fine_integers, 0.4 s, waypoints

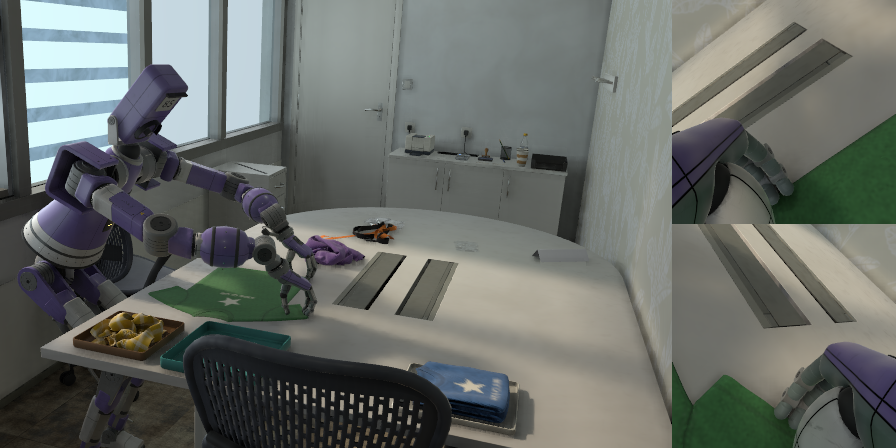R 721 -117 16, 0 0 -100, 85 52 1, 36, tips 15 21 124, 21 73 126, 4 72 125, -12 74 122. L 641 174 16, 0 0 -100, -100 0 0, 36, tips 15 -21 124, 21 -72 126, 4 -73 125, -12 -73 122. Base. Camera 1245 -1916 782, -22 94 -26, 97 24 6
72067,-11743,1624,15394,27347,62,3635,1511,2101,12426,2091,7252,12553,412,7222,12535,-1241,7368,12173,64076,17357,1561,-22215,22205,-25,3633,1493,-2124,12430,2099,-7240,12554,409,-7274,12490,-1239,-7301,12165,0,0,0

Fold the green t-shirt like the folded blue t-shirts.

72068,-11745,1217,15405,27363,34,3001,1508,2489,12427,2085,6707,12570,412,6993,12509,-1241,6968,12173,64135,17298,1285,-22224,22212,-1,3143,1496,-2374,12418,2091,-6811,12496,409,-6968,12486,-1239,-6901,12165,-14,-17,1
